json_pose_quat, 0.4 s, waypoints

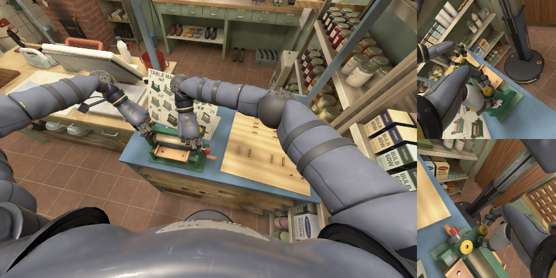R 425 79 222, -1 0 -100, -96 -27 0, 35, tips 16 22 124, 24 72 125, 7 72 125, -10 40 64, -22 39 58. L 460 309 223, 0 0 -100, 49 87 0, 35, tips 16 -21 124, 24 -72 125, 6 -72 125, -10 -40 64, -22 -39 57. Base. Camera 117 7 748, 52 3 -85, 6 -100 0
{"right": {"position": [0.425, 0.079, 0.222], "rotation": [0.001, 0.797, -0.604, -0.003], "gripper": 0.035, "thumb": [0.016, 0.022, 0.124], "index": [0.024, 0.072, 0.125], "middle": [0.007, 0.072, 0.125], "ring": [-0.010, 0.040, 0.064], "little": [-0.022, 0.039, 0.058]}, "left": {"position": [0.460, 0.309, 0.223], "rotation": [0.001, -0.251, -0.968, 0.000], "gripper": 0.035, "thumb": [0.016, -0.021, 0.124], "index": [0.024, -0.072, 0.125], "middle": [0.006, -0.072, 0.125], "ring": [-0.010, -0.040, 0.064], "little": [-0.022, -0.039, 0.057]}, "base": [0.000, 0.000, 0.000]}

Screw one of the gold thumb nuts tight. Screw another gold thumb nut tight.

{"right": {"position": [0.427, 0.078, 0.221], "rotation": [0.000, 0.799, -0.601, 0.001], "thumb": [0.015, 0.022, 0.124], "middle": [0.007, 0.073, 0.125], "ring": [-0.010, 0.040, 0.066], "little": [-0.021, 0.039, 0.059]}, "left": {"position": [0.461, 0.306, 0.223], "rotation": [-0.003, -0.247, -0.969, 0.000], "middle": [0.006, -0.071, 0.125], "ring": [-0.010, -0.040, 0.065], "little": [-0.021, -0.039, 0.059]}}
